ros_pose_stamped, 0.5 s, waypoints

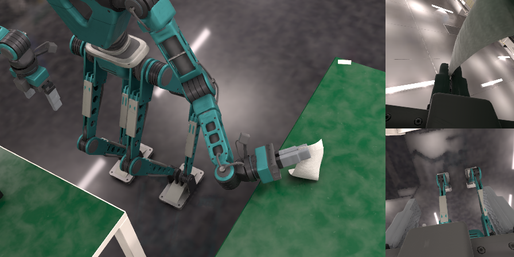R 346 29 907, 0 0 -100, 0 -100 0, 94. L 158 745 864, -59 76 26, -80 -50 -33, 6. Camera 889 1021 1980, -47 -40 -79, -52 85 -12
right_pose: {position: {x: 0.3455, y: 0.0285, z: 0.9066}, orientation: {x: -1.000, y: 0.001, z: 0.000, w: 0.000}}
right_gripper: {position: 0.0940}
left_pose: {position: {x: 0.1581, y: 0.7449, z: 0.8637}, orientation: {x: -0.583, y: 0.169, z: 0.641, w: 0.470}}
left_gripper: {position: 0.0064}

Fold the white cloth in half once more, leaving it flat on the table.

left_pose: {position: {x: 0.1865, y: 0.7607, z: 0.8398}, orientation: {x: -0.684, y: 0.157, z: 0.560, w: 0.440}}
left_gripper: {position: 0.0004}
